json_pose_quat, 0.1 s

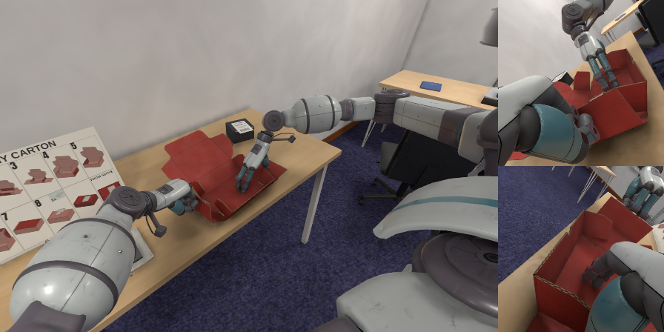R 689 -1 840, 2 4 -100, -16 99 3, 119, tips 22 -16 150, 30 130 153, 6 130 154. L 680 298 897, 21 -27 -94, -37 87 -33, 0, tips 47 -78 129, 30 -53 79, 7 -50 80. Base. Camera 144 453 1480, 62 -48 -62, -62 -78 -1
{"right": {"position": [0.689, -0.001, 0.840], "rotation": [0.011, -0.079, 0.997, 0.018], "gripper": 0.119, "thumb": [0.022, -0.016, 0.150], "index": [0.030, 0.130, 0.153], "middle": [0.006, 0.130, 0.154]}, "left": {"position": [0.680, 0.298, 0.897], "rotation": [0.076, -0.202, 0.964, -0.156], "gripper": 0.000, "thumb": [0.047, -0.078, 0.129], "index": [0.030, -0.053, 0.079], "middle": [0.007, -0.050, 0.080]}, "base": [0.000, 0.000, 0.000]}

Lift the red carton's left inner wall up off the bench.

{"right": {"position": [0.688, -0.002, 0.814], "rotation": [0.001, -0.075, 0.997, 0.014], "gripper": 0.111, "thumb": [0.026, -0.009, 0.152], "index": [0.030, 0.131, 0.153], "middle": [0.004, 0.127, 0.157]}, "left": {"position": [0.688, 0.266, 0.908], "rotation": [0.077, -0.202, 0.963, -0.163], "thumb": [0.045, -0.083, 0.124], "index": [0.029, -0.052, 0.078]}, "base": [0.000, 0.000, -0.001]}
